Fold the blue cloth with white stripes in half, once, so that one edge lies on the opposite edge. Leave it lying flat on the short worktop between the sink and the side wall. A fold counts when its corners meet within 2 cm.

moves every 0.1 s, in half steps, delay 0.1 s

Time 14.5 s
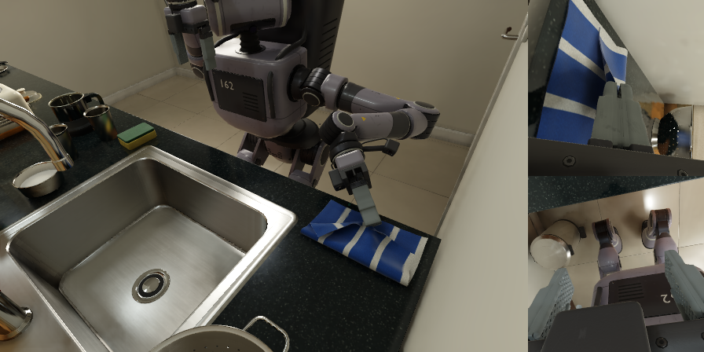C540 R450566446500600500421500562094e433536511 L541613346517543412465419453002e592610428

L526512532525500481500
L521510525525500479500
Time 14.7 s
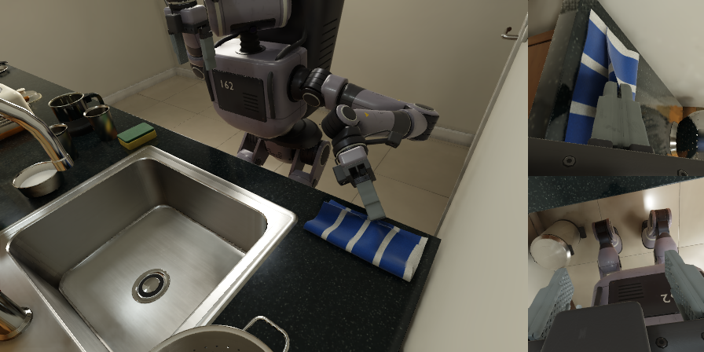C540 R450566446500600500421500562094e433537511 L544614350520550416460426446002e592611429

L518508520525500481500
L513506517522500484500
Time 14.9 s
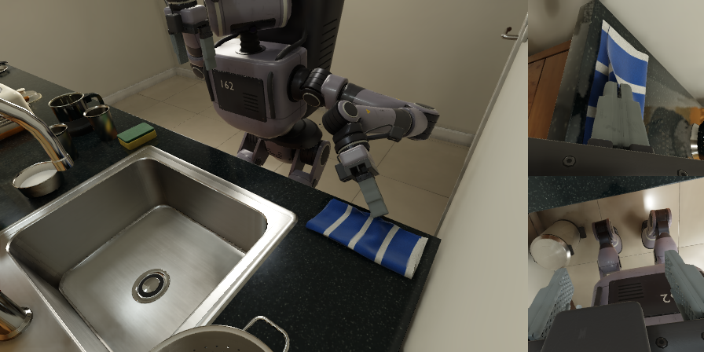C540 R450566446500600500421500562094e433537511 L546615352524556421454435440002e592609428

L508506510517498489500
L503504505510498492500
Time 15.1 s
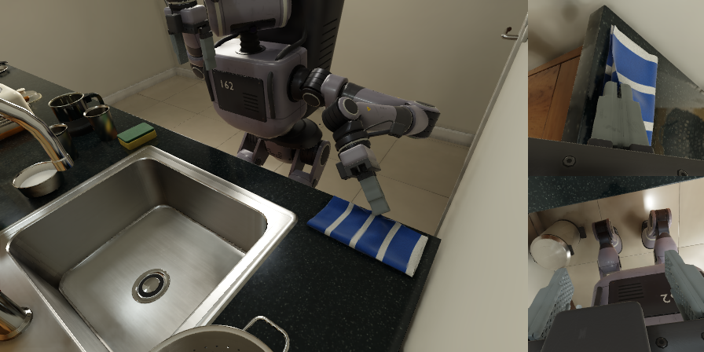C540 R450566446500600500421500562094e433537511 L547615354527560425452441435002e591607427

L502502502
hold
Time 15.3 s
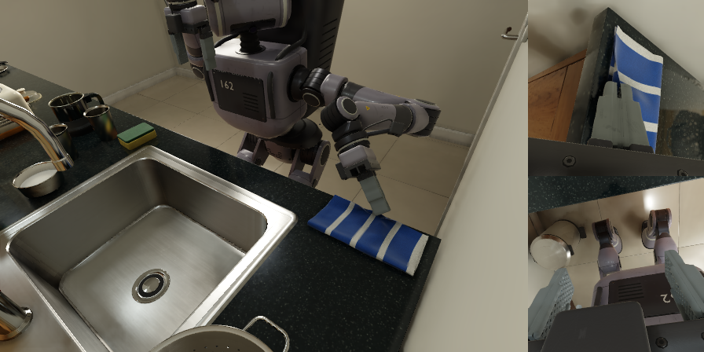C540 R450566446500600500421500562094e433537511 L547615354529561426451443434002e591606427

hold
hold
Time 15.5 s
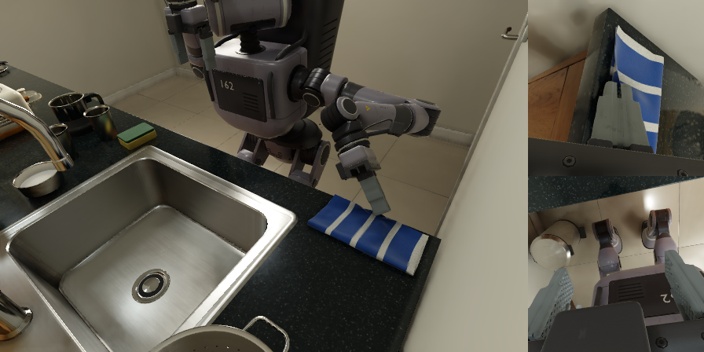C540 R450566446500600500421500562094e433537511 L547616354528561426451443434002e591606427

L500500500500500500518
hold
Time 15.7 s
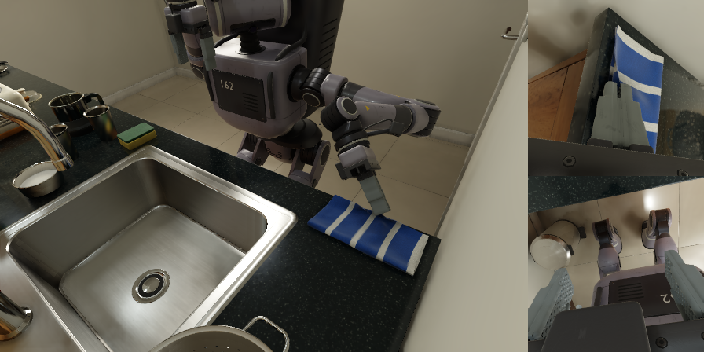C540 R450566446500600500421500562094e433537511 L547615354528561426451443434002e591607427

hold
hold
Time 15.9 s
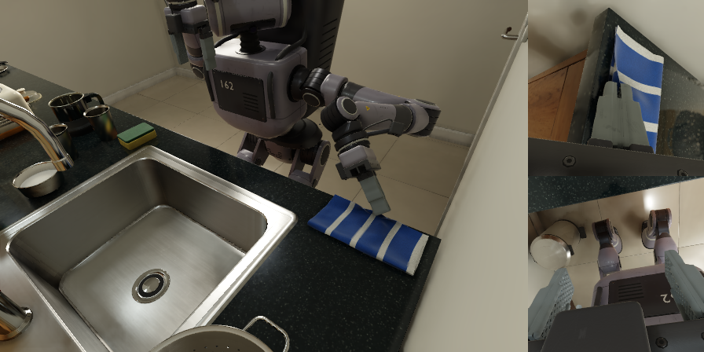C540 R450566446500600500421500562094e433537511 L547615354528561426451443434002e591607427

hold
hold
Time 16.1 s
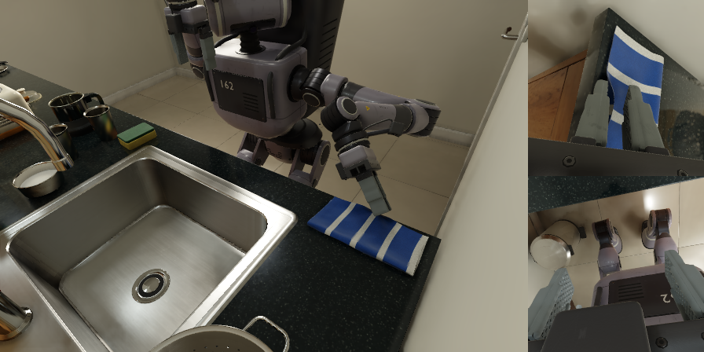C540 R450566446500600500421500562094e433537511 L547616354528561426451443434020e591607427

hold
L500498500
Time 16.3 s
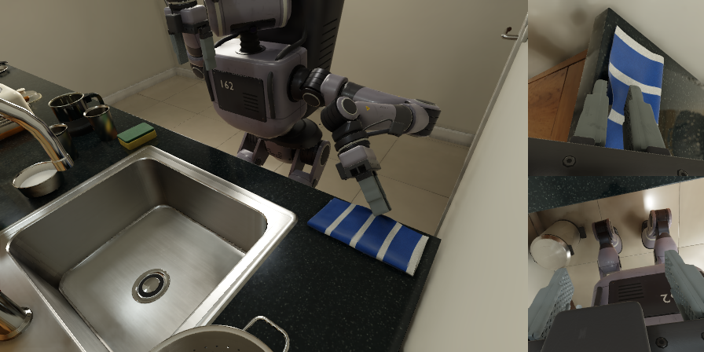C540 R450566446500600500421500562094e433537511 L547616354528561426451443434020e591607427

L500494500
L502482502
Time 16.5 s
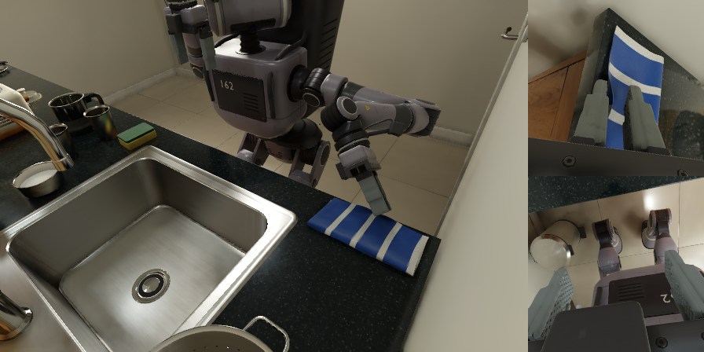C540 R450566446500600500421500562094e433537511 L547615354528561426451443434020e591606427

L503470505500500500540
L501468506502500498540
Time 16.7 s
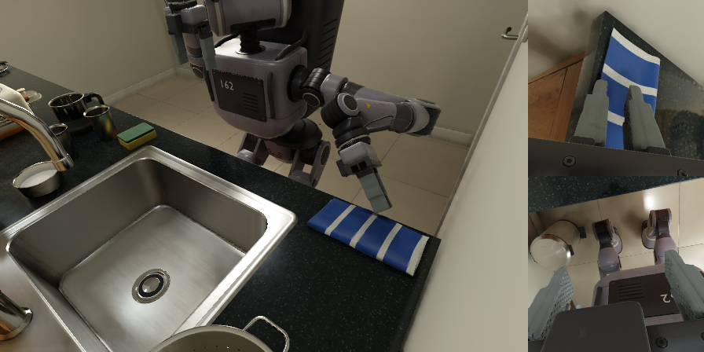C540 R450566446500600500421500562094e433537511 L548612354528561426451443434020e591605427

L493472505507500495540
L484462507515500489540
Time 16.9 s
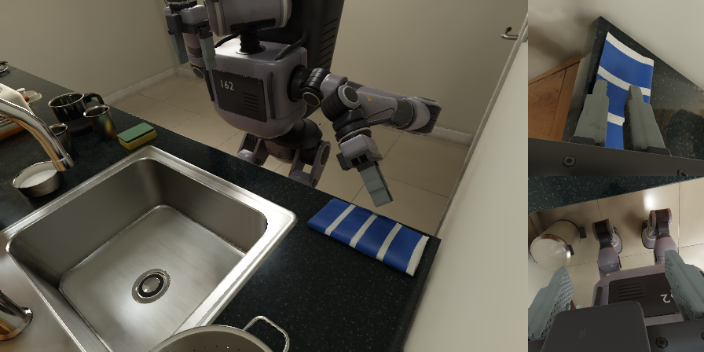C540 R450566446500600500421500562094e433537511 L547609355529562427450445433040e590602425

L477446511522500484540
L472434514525500481534
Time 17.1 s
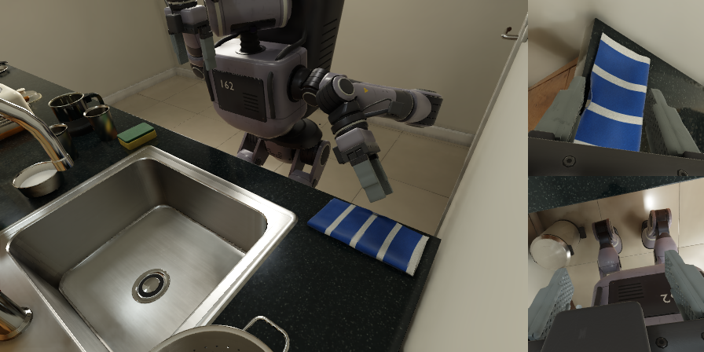C540 R450566446500600500421500562094e433537511 L545603356533566433447454429079e587592423

L468428515528502478500
L468426515530502478500e440386493
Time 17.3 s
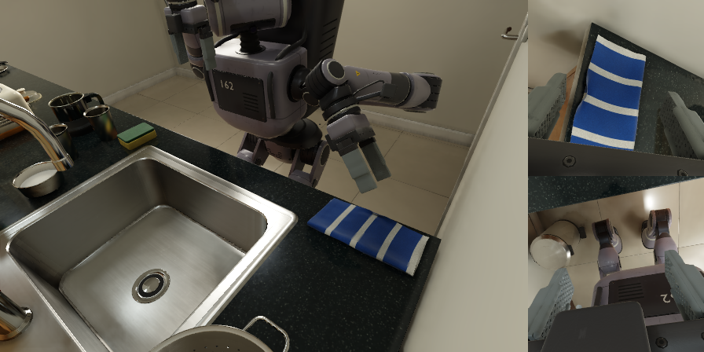C540 R450566446500600500421500562094e433537511 L541595358539570440443467425094e581580420

L468426515530500478500e433384505
L472428516527500479500e431392517
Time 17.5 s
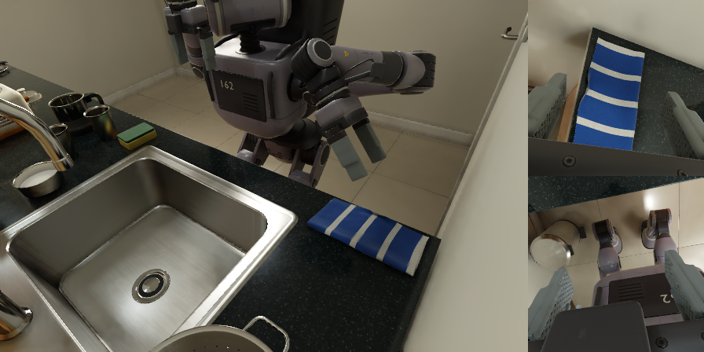C540 R450566446500600500421500562094e433536511 L538586359545573448441481421094e574567421

L474434515525500481500e431408523
L481450510518500486500e442434520
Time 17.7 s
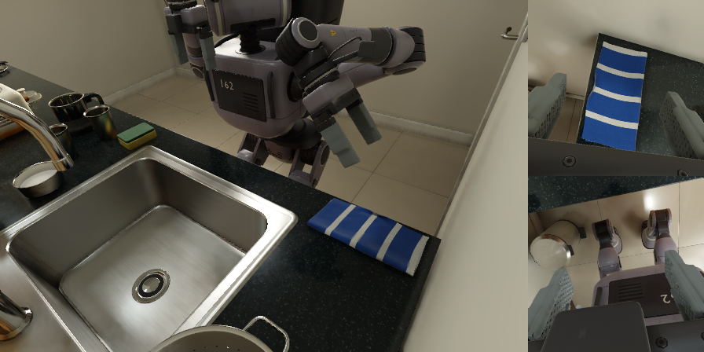C540 R450566446500600500421500562094e433537511 L535579361551574456440493420094e566556423

L487468505510500490500e462462512
L493484503505500495500e480482506
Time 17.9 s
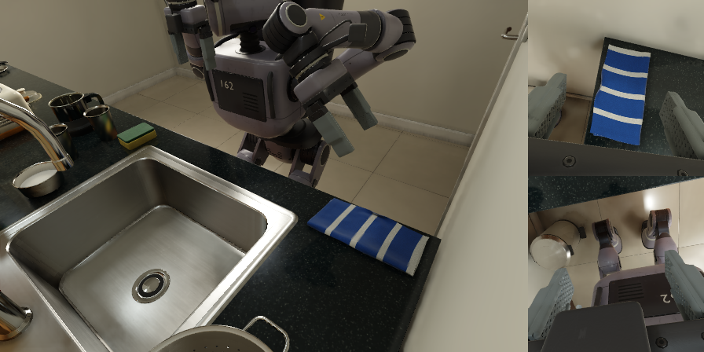C540 R450566446500600500421500562094e433536511 L534575362553574459440499420094e561551425

L498494502
hold
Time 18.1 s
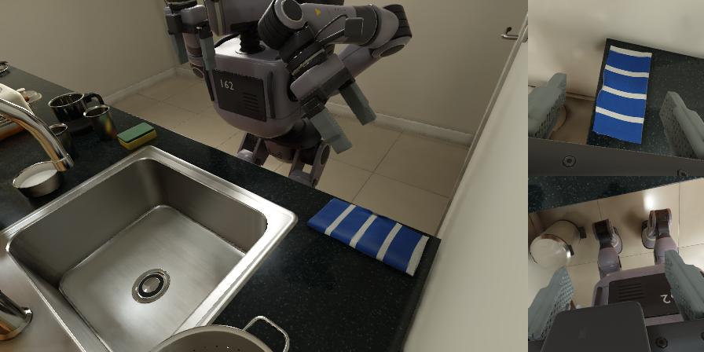C540 R450566446500600500421500562094e433536511 L533574362554574460440500420094e560551425

hold
hold
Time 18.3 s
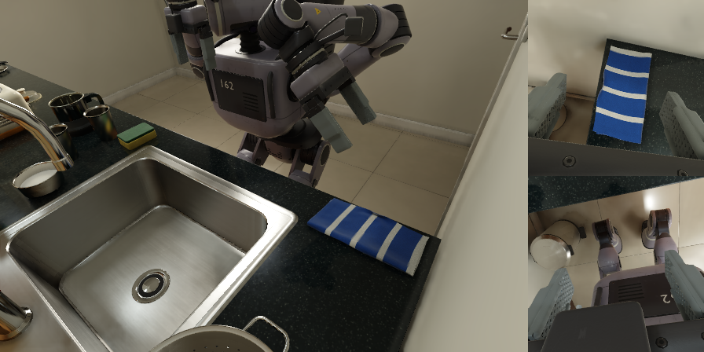C540 R450566446500600500421500562094e433536511 L533574362554574460440500420094e560551425

hold
hold
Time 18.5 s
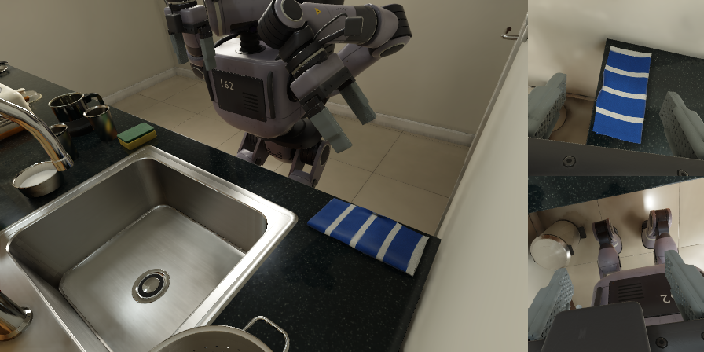C540 R450566446500600500421500562094e433536511 L533574362554574460440500420094e560551425

hold
hold
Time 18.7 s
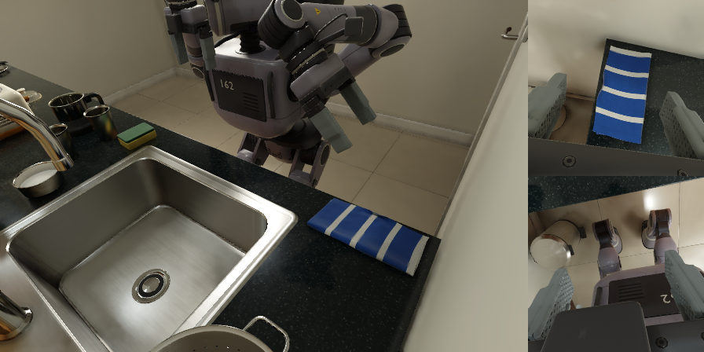C540 R450566446500600500421500562094e433536511 L533574362554574460440500420094e560551425

hold
hold
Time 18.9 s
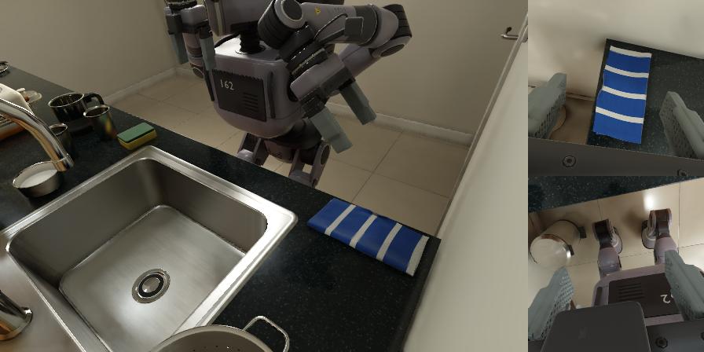C540 R450566446500600500421500562094e433536511 L533574362554574460440500420094e560551425

hold
hold
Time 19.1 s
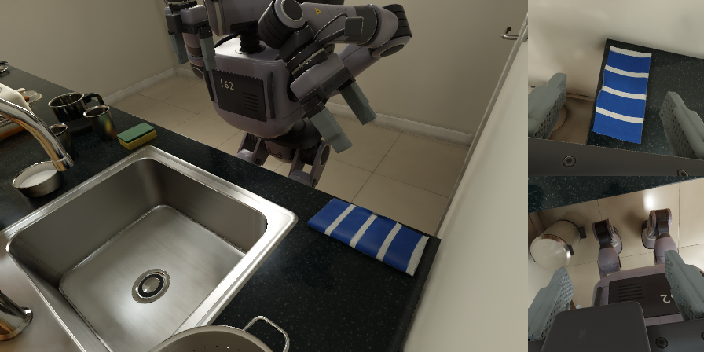C540 R450566446500600500421500562094e433536511 L533574362554574460440500420094e560551425

hold
hold
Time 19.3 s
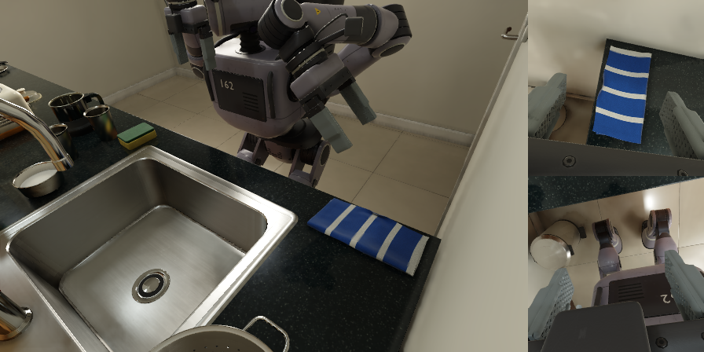C540 R450566446500600500421500562094e433536511 L533574362554574460440500420094e560551425

hold
hold
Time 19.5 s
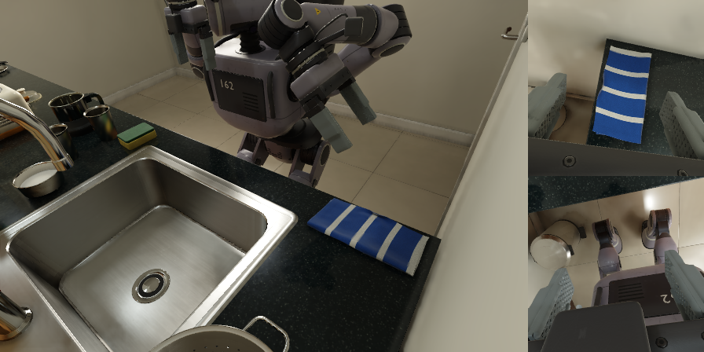C540 R450566446500600500421500562094e433536511 L533574362554574460440500420094e560551425

done
